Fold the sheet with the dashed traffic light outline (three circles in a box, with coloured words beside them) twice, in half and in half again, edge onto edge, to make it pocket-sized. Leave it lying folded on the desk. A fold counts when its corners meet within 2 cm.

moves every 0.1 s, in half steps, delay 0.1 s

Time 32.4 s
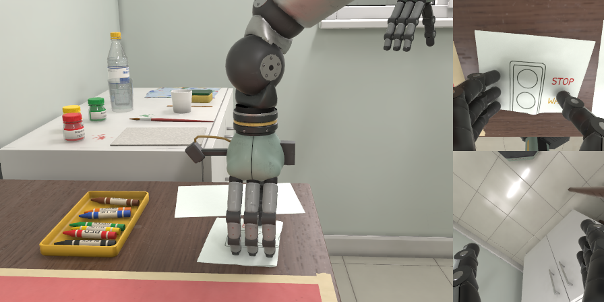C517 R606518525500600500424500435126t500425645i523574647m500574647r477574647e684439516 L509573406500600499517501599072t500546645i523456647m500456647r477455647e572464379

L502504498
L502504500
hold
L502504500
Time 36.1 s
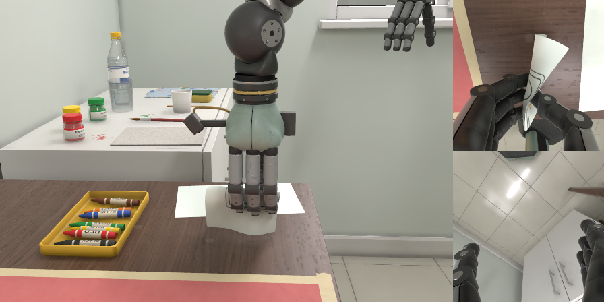C517 R606518525500600500424500435126t500425645i523574647m500574647r477574647e684440516 L509562405500600499517501599000t500509643i523496644m500492646r477497644e575459379

L505496505516500497500t500499500i500498501
L506498511530500497500m500503499r500499501
L506498511536500496500t500500501r500499501
L504498509537500493500t500501501i500499501
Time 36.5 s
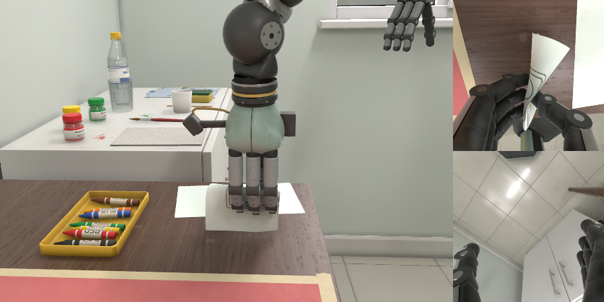C517 R606518525500600500424500435126t500425645i523574647m500574647r477574647e684439516 L509562408502599514517486597000t500510644i523494646m500492647r477495646e576463370

L504498511537500493500
L506500511537500493500m500502500
L506498509537500493500
L504498509537500493500
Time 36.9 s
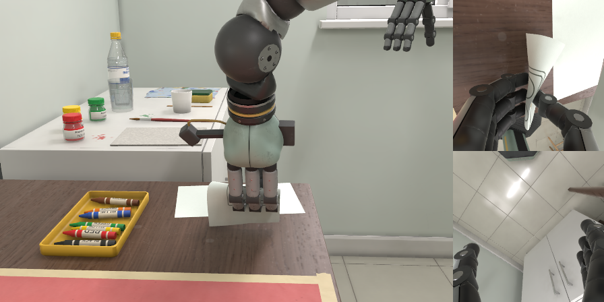C517 R606518525500600500424500435126t500425645i523574647m500574647r477574647e684440516 L510562410508591541516458589000t500511645i523493647m500493647r477495646e578473360

L503498508536498496500
L505500507536498496500
L507500507537500493500
L505500503535500494500
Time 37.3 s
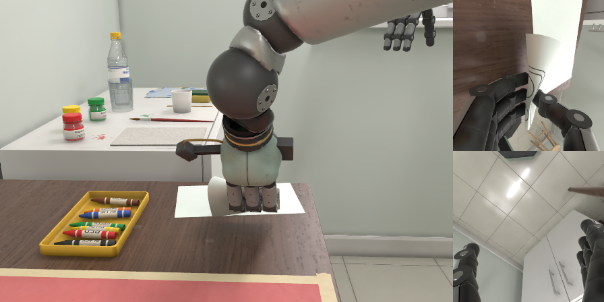C517 R606518524500600500424500435126t500425645i523574647m500574647r477574647e684440516 L510562412511575565513434574000t500511645i523493647m500493647r477495646e579483354

L504506501531500494500
L506510497526500497500
L506520487
L503526481498498500500
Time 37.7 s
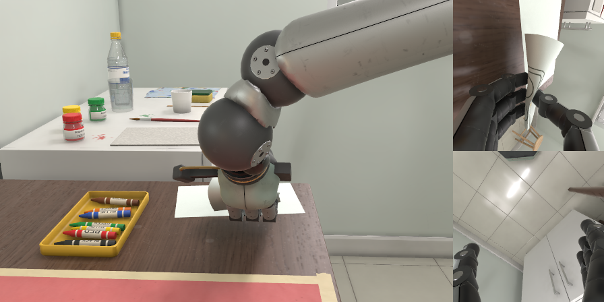C517 R606518525500600500424500435126t500425645i523574647m500574647r477574647e684440516 L510564413514560579511420559000t500511645i523493647m500493647r477495646e579491353

L503526483490498502500
L503520485486500502500
L503516485484500503500
L503512485482500503500
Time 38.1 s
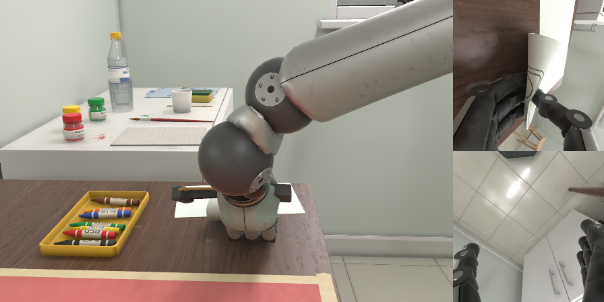C517 R606518525500600500424500435126t500425645i523574647m500574647r477574647e684440516 L509571409513566574511425565000t500511645i523493647m500493647r477495646e579489354

L504504491488500502500
hold
hold
hold
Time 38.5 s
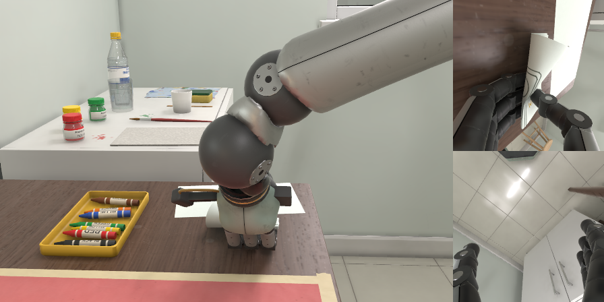C517 R606518524500600500424500435126t500425645i523574647m500574647r477574647e684440516 L509572407512571570512429570000t500511645i523493647m500493647r477495646e578488355

hold
L506496501
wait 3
Lt500502500i500498500m500499499r500498500
L506496499498500502500t500509501i500490501m500490500r500489501
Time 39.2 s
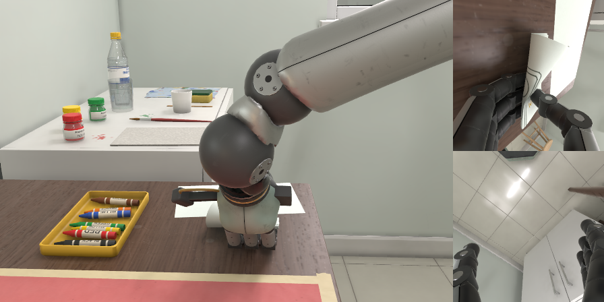C517 R606518525500600500424500435126t500425645i523574647m500574647r477574647e684440516 L509572408512571570512429570001t500512645i523493646m500493647r477494646e578488355

Lt500517501i500484501m500485500r500480501
L506496499498500500500t500518500i500479500m500480500r500484500
L508500497484500503500i500480500m500481500r500486500
L507504495470500505500t500508499i500481500m500481500r500481500
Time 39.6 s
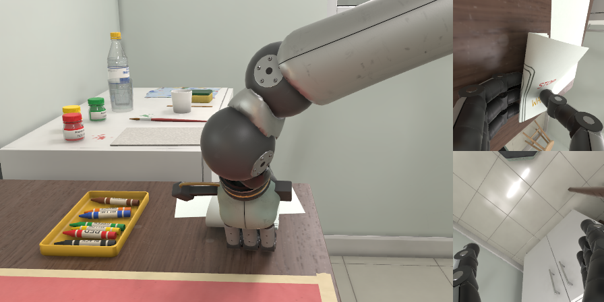C517 R607518525500600500424500435126t500425645i523574647m500574647r477574647e683440516 L509571408511575566514433573030t500528645i523480646m500480646r477481646e578485355

L507504493464500504500i500482500m500482500r500482499e492464522
L506502491462500505500i500483501m500483501r500483500
L506504491462500505500i500486501m500486501r500485501
L506504491464500504500i500488501m500488501
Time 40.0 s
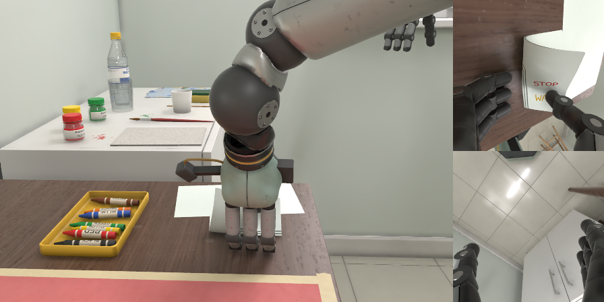C517 R606518524500600500424500435126t500425645i523574647m500574647r477574647e683440516 L509571407507590543516456588046t500532645i523468645m500467645r477467645e577476360

L504504491472500503500i500492501m500492501
L504502491482500503500i500495501m500495501r500496501
L504502491488500502500i500497501m500498501r500498501
L504502491490500502500i500499502m500500502r500500502
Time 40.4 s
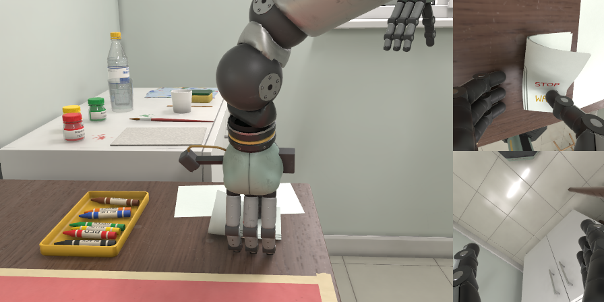C517 R606518525500600500424500435126t500425645i523574647m500574647r477574647e683440516 L509571405504596529517471594051t500532645i523463646m500462646r477462646e576470365

L504502491490500502500i500501501m500502501r500502501
L503500491492500499500i500503501m500503501r500503501
L503500493494500499500i500503501m500503501r500504501
L503500495494500501500i500503501m500504500r500505500
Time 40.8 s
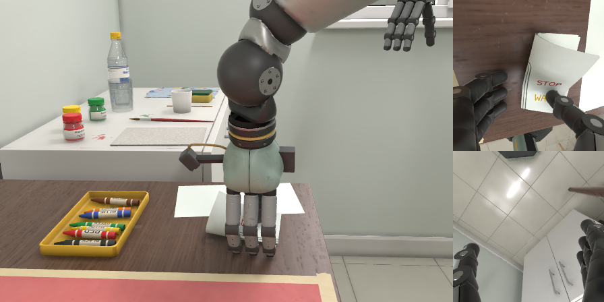C517 R606518525500600500424500435126t500425645i523574647m500574647r477574647e683440516 L509571404504597523517477596048t500532645i523466647m500466647r477465647e575468367

Li500503500m500504499
L504498497i500503500m500503499r500503499
hold
Li500502500
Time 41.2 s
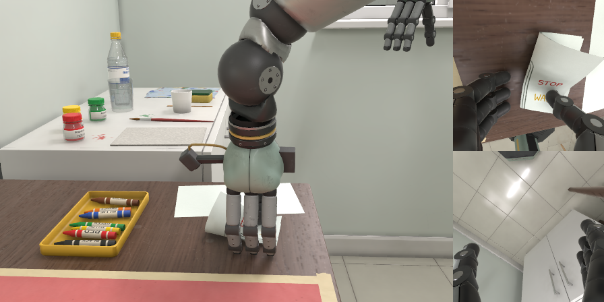C517 R606518525500600500424500435126t500425645i523574647m500574647r477574647e684439516 L509571403504598521517478596044t500532645i523470647m500469646r477470647e575468368

hold
Li500500499
hold
L502498500
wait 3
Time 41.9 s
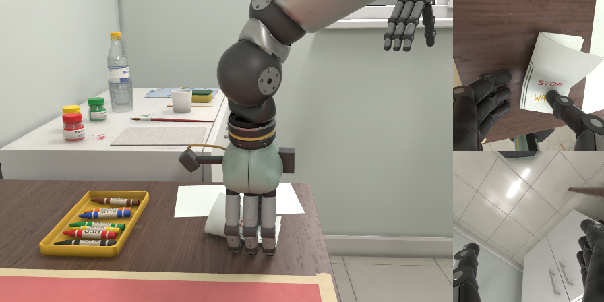C517 R606518525500600500424500435126t500425645i523574647m500574647r477574647e684439516 L508572403504598521517478596044t500532645i523470646m500469646r477470647e575468368

L505482503490498502500
L505470505480498504500
L504466509480500504500
L504466509482500503500
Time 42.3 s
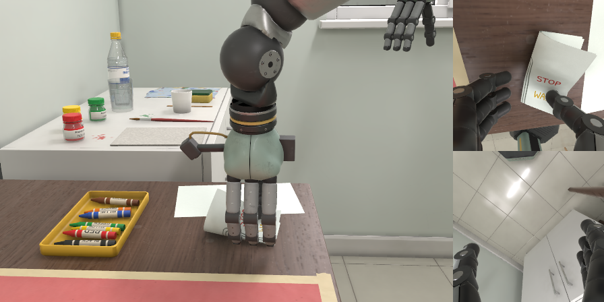C517 R606518525500600500424500435126t500425645i523574647m500574647r477574647e684439516 L509567404502599511517489598044t500532645i523470646m500469646r477470647e575463373

L502466510486500502500
L504466511488500502500
L502466514490500502500
L502468512492500501500
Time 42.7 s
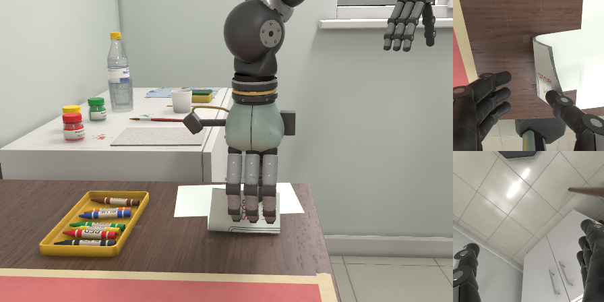C517 R606518524500600500424500435126t500425645i523574647m500574647r477574647e684439516 L509560407500600502517498599044t500532645i523470646m500469646r477470647e576457379

L501480508
hold
hold
hold
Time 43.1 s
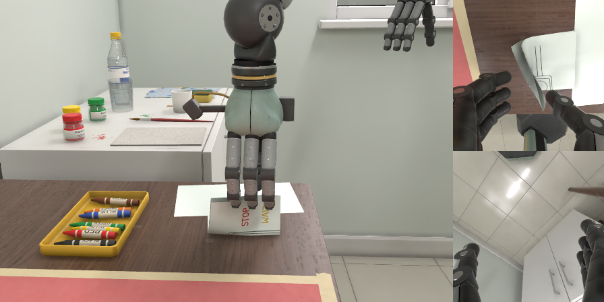C517 R606518525500600500424500435126t500425645i523574647m500574647r477574647e684439516 L508558408500600500517500599044t500532645i523470646m500469646r477470647e576455381

hold
hold
L509498504500486500500t500497500i500503500m500503500r500503500
L512500510500472500500t500495500i500505500m500505500r500505500
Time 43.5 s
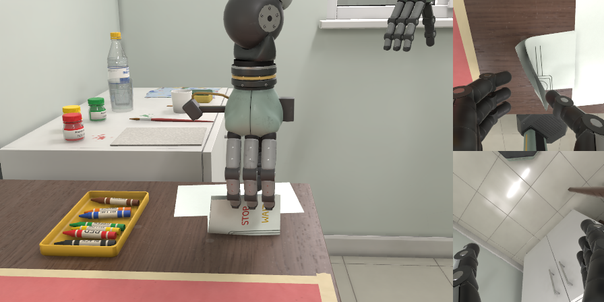C517 R606518525500600500424500435126t500425645i523574647m500574647r477574647e684439516 L509558408500600500513500599044t500531645i523470646m500470646r477470647e576456381

L512502512500468500500r500505500
L512506510498470500500t500495500i500504500m500505500r500505500
L512512510498474500500t500495500i500504500m500505500r500505500
L512516508500482500500t500495500i500504500m500505500r500505500
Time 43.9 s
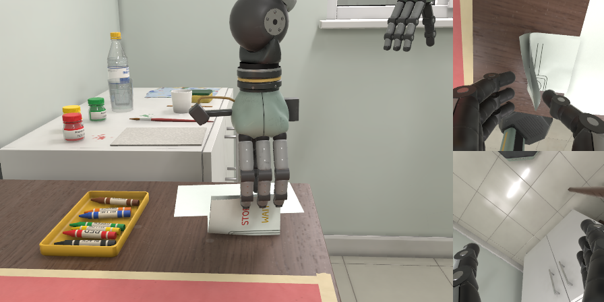C517 R606518525500600500424500435126t500425645i523574647m500574647r477574647e684439516 L511560411500600499490501599032t500526645i523476646m500476646r477476647e575457380

L509518504t500495500i500504500m500505500r500505500
L504518499500498502500t500495500i500504500m500505500r500505500
L502518500t500495500i500504500m500505500r500505500
L504516499t500495500i500504500m500505500r500505500
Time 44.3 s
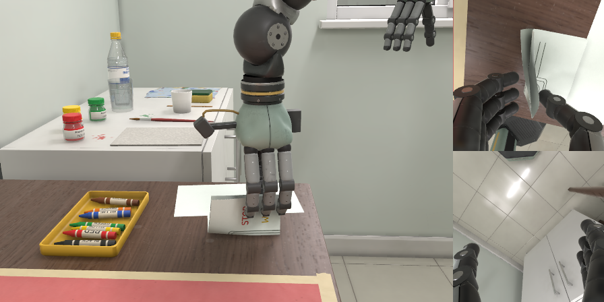C517 R606518524500600500424500435126t500425645i523574647m500574647r477574647e684439516 L512565411500600500486500599021t500520645i523480646m500482646r477482647e574460379

L504508499t500495500i500504500m500505500r500505500
Lt500496500i500504500m500505500r500505500
Lt500496500i500504500m500505500r500505500
Lt500496500i500504500m500505500r500504500
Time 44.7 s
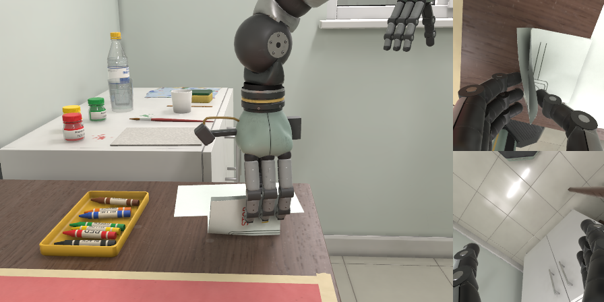C517 R606518525500600500424500435126t500425645i523574647m500574647r477574647e684439516 L512566411500600500486500599010t500516645i523485646m500487647r477488647e574460379

Lt500496500i500504500
Li500504500
Lt500497498i500501499m500502499r500502499
Lt500490496i500504498m500506498r500506498
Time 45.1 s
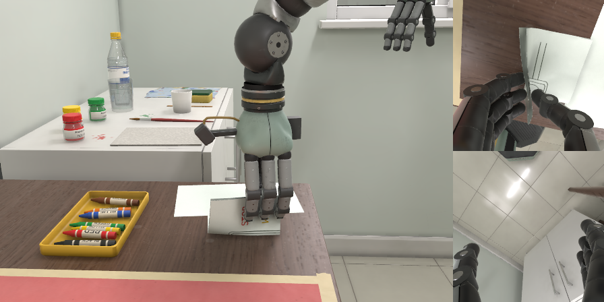C517 R606518525500600500424500435126t500425645i523574647m500574647r477574647e684439516 L512566411500600500486500599003t500512644i523489646m500491646r477490647e574460379

Lt500486494i500506498m500508497r500509497
Lt500490496m500506498r500507498
Lt500493497i500503499m500506498r500503499
Lt500495498m500506498
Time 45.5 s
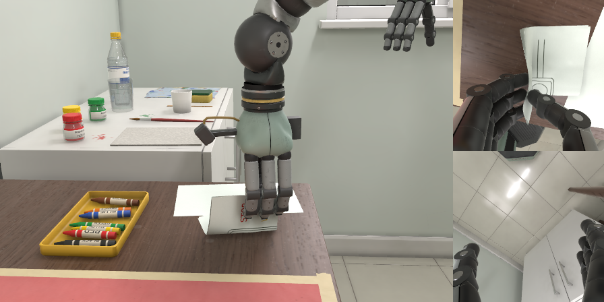C517 R606518525500600500424500435126t500425645i523574647m500574647r477574647e684439516 L512566411500600500486500599000t500507643i523494644m500491646r477497644e574460379

Lt500497499i500499501m500505499r500499501
Lt500498499i500497501m500504499r500498501
Lt500499500m500503499
Lt500500501i500498501r500498501
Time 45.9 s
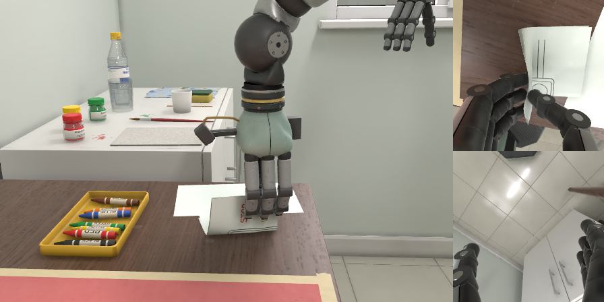C517 R606518525500600500424500435126t500425645i523574647m500574647r477574647e684439516 L512566411500600500486500599000t500508643i523492645m500491647r477496645e574460379

Li500498501r500498501
Lt500501501m500502500r500498501
hold
hold
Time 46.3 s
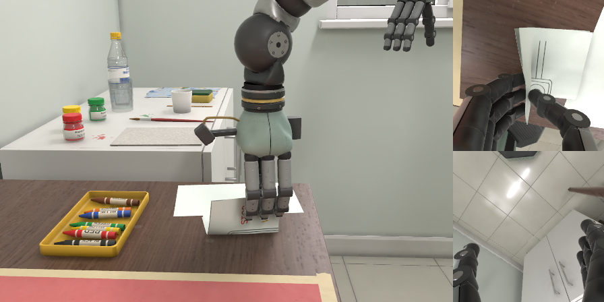C517 R606518525500600500424500435126t500425645i523574647m500574647r477574647e684439516 L512566411500600500486500599000t500509644i523490646m500492647r477494646e574460379

hold
L502496498502500500500
L501488496514504501500
L501480492529508503500e516524428
L502482487533508504500t500501500
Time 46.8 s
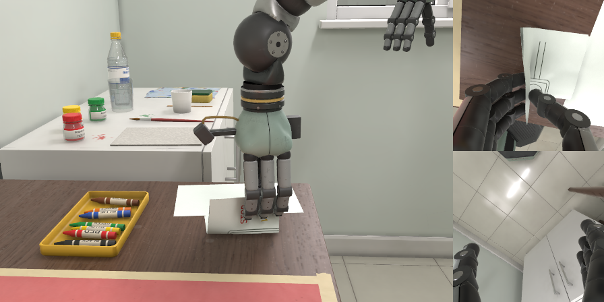C517 R606518525500600500424500435126t500425645i523574647m500574647r477574647e684439516 L511565411499600507488493599000t500509645i523490646m500492647r477494646e576462371

L502488487533510502500
L500494490533512500500
L500500490533514500500
L500502488533514500500
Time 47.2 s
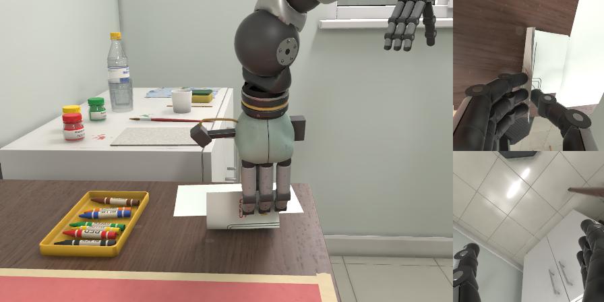C517 R606518524500600500424500435126t500425645i523574647m500574647r477574647e684440516 L511563408500595532496468595000t500510645i523490646m500493647r477494646e580471357

L502502487533516500500
L501504486533514500500
L501506484532512498500
L502510487534508498500
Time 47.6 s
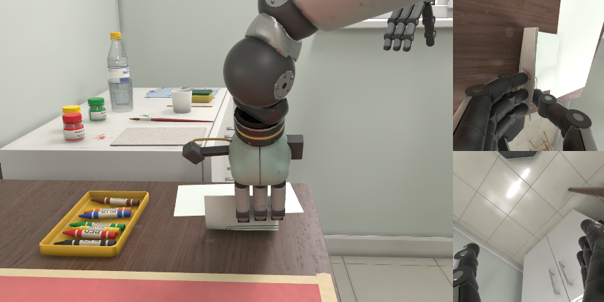C517 R606518524500600500424500435126t500425645i523574647m500574647r477574647e684440516 L510564406504584554506446584000t500510645i523490646m500493647r477494646e581480352

L502518489532504498500
L503520491526500497500
L505520493520498496500
hold
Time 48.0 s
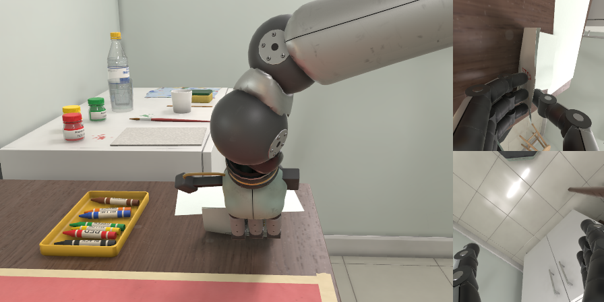C517 R606518524500600500424500435126t500425645i523574647m500574647r477574647e684440516 L509568404508570571507429570000t500510645i523490646m500493647r477494646e581490350

hold
L506496501500500502500
hold
hold
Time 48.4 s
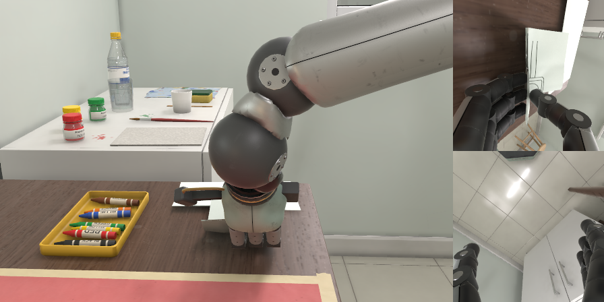C517 R606518525500600500424500435126t500425645i523574647m500574647r477574647e684440516 L509569404508568573507427568000t500510645i523490646m500493647r477494646e581491350

hold
hold
Lt500502500i500498501m500498500r500498501
Lt500509501i500491501m500490501r500489501
Lt500517501i500484501m500484500r500481501
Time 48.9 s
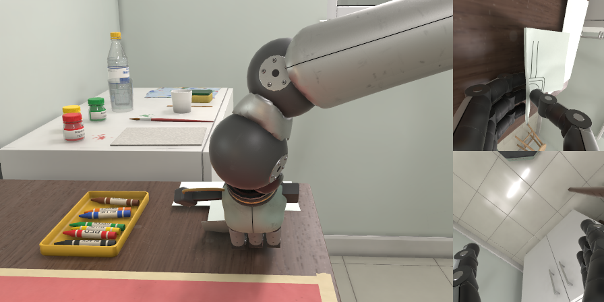C517 R606518525500600500424500435126t500425645i523574647m500574647r477574647e684440516 L509569404508568573507427568004t500512645i523488647m500490647r477491647e581491350

L508496499498500500500t500518500i500483500m500484500r500481500
L508498497490500502500m500486500r500486500
L507500495480500504500
L507500495474500503500m500495500
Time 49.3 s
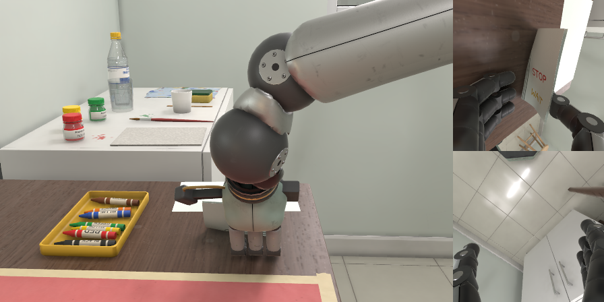C517 R606518524500600500424500435126t500425645i523574647m500574647r477574647e684440516 L509570403507573567508432573037t500529645i523473646m500474647r477473647e581488350

L507500495470500503500
L505502495468500504500i500497501m500497500r500498500
L505502493468500504500
L505502493468500504500i500496501m500497500
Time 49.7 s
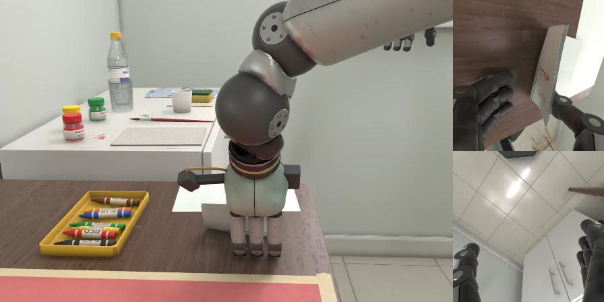C517 R606518525500600500424500435126t500425645i523574647m500574647r477574647e683440516 L509570402505587548509451587040t500530645i523473646m500473647r477472647e580478355

L505502493468500504500i500496500r500498500
L505502495470500503500m500497500
L503502495472500503500i500495500m500497500r500498500
L503502493474500503500m500497500
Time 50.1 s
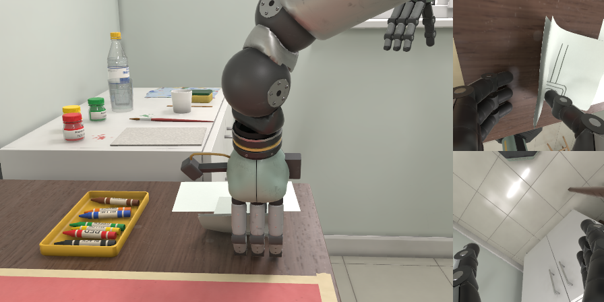C517 R606518525500600500424500435126t500425645i523574647m500574647r477574647e683440516 L509572401503596527510473596041t500530645i523471646m500471646r477471647e577470362

L503502493474500503500r500499500
L503502493474500503500i500497501
L503500495478500502500i500498501m500499500
L504498497488500500500m500501500
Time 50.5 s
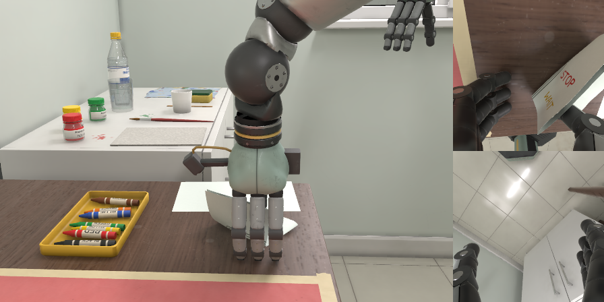C517 R606518525500600500424500435126t500425645i523574647m500574647r477574647e683440516 L509573399501600509510491599043t500530645i523469647m500469646r477471647e575465371

L502498500496500501500i500500501
Lm500502500
L504496499
Li500501500
